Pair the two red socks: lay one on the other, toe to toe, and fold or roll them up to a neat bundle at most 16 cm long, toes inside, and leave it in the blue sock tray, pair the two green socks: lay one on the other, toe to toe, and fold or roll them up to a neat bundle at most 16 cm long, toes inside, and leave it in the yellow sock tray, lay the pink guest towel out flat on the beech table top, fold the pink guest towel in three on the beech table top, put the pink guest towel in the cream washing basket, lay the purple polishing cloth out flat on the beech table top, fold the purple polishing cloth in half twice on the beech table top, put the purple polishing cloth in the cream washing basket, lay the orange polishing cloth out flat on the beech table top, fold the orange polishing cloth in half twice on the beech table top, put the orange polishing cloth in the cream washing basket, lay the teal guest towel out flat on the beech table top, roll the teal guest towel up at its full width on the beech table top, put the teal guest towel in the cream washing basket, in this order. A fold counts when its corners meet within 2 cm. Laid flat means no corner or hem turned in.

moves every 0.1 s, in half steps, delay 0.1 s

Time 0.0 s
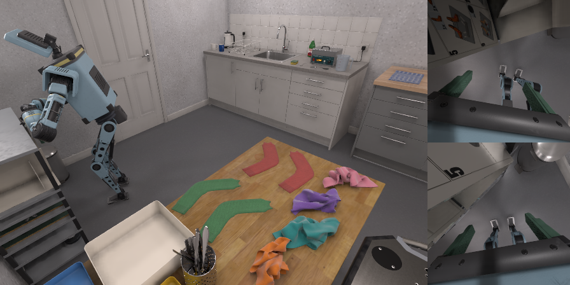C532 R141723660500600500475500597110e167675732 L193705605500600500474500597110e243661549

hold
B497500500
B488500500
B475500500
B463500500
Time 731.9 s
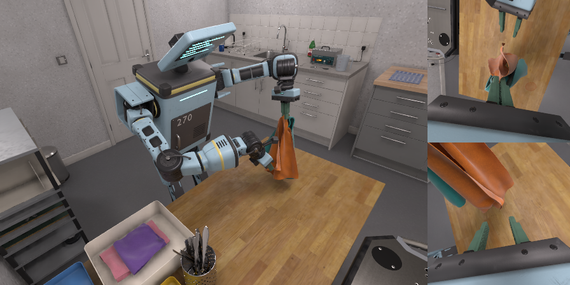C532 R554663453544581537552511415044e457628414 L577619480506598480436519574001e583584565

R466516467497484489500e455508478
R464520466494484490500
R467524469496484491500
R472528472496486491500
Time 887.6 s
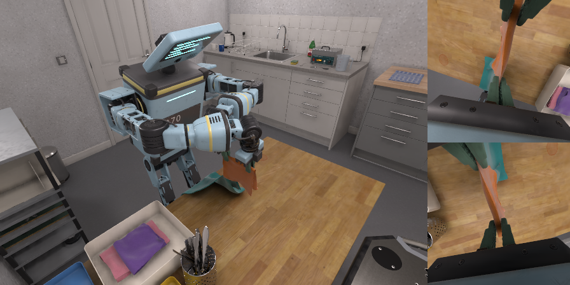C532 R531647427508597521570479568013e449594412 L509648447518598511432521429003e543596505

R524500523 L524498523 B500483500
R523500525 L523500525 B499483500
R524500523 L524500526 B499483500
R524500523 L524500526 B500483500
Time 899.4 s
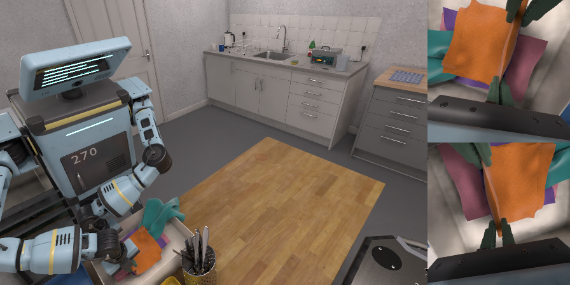C532 R415710368508597521570479568013e344626335 L395711390518598511433521429003e441631429

R502502501
hold
hold
hold
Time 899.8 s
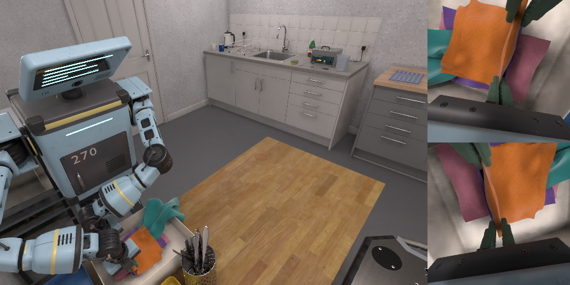C532 R416711369508597521570479568013e345626335 L396712390518598511433521429003e441631430

hold
hold
R502500501
hold
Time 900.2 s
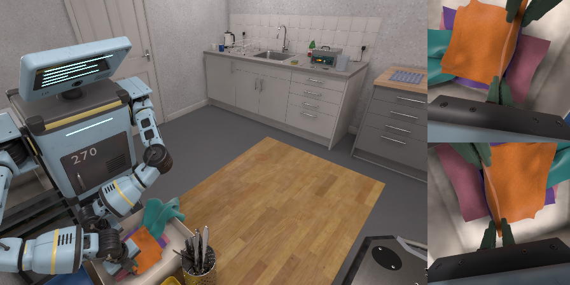C532 R416711369508597521570479568013e345626335 L396712390518598511433521429003e441631430

hold
hold
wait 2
L500500500500500500514
L502498501500500500531
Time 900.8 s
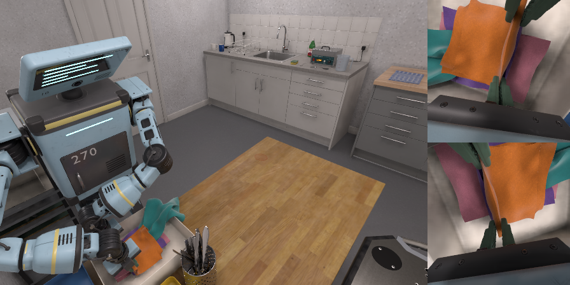C532 R416711369508597521570479568013e345626335 L396712390518598511433521429003e441631430

L500496500
L500492500500500500519
L499484502
L502474504499500502496e513480498
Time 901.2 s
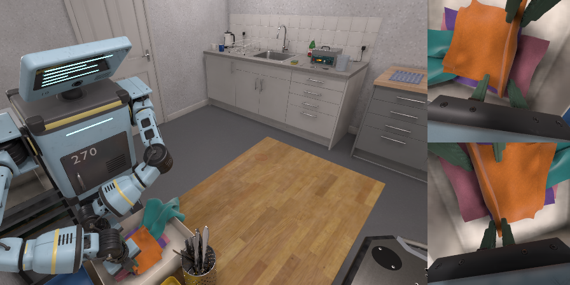C532 R416711369508597521570479568013e345626335 L396711390518598511433521429039e442631430

L505468507499500509500
L513464514497502517480
L536472530493502519500
L555482541489500515486
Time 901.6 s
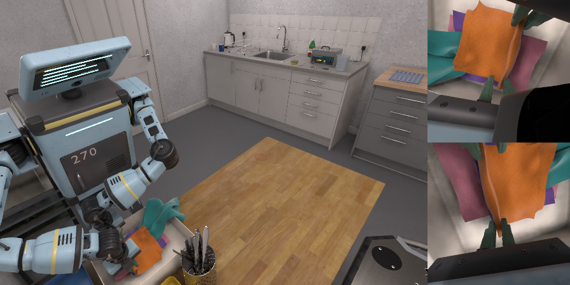C532 R416711369508597521570479568013e345626335 L398704393510599509430514430019e448627432

L558500547493500508500
L547514543498500503495
L533524531e528504528
L521530516
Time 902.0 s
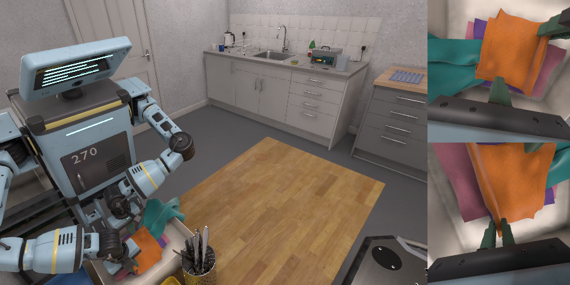C532 R416711369508597521570479568013e345626335 L409704402505600505430507429000e464627443

L509532508
L506532506
L506520506
L509506508
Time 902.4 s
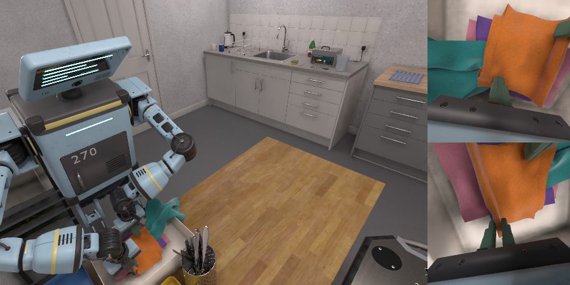C532 R416711369508597521570479568013e345626335 L411710404505600505430507429000e465629446

L508500509
L508498509
L507498508
L507496508
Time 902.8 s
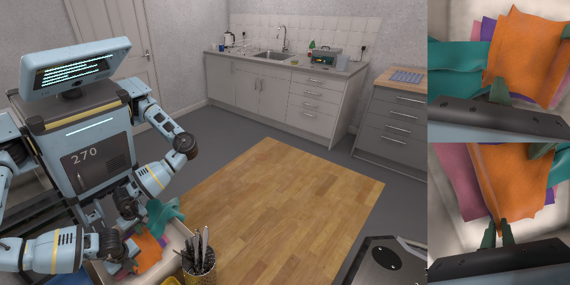C532 R416711369508597521570479568013e345626335 L413711406505600505430507429000e467629447

L504490505
L501478503500500500514
L502460504500500500510
L506448506500502500518e515464502
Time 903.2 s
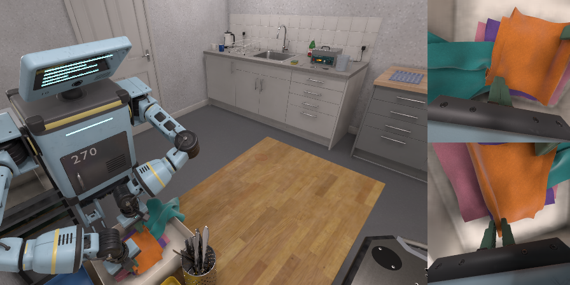C532 R416711369508597521570479568013e345626335 L413709407505600505430507429000e468628448

L510450510499510502500
L515456511498518503512
L516460512500522504500
L517462510498522503500
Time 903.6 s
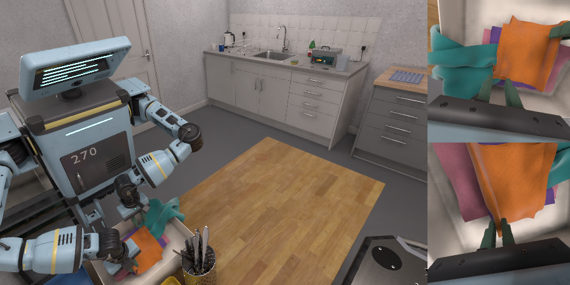C532 R416711369508597521570479568013e345626335 L416697409504600504424505435026e473621451

L512476507499514502500
hold
hold
hold
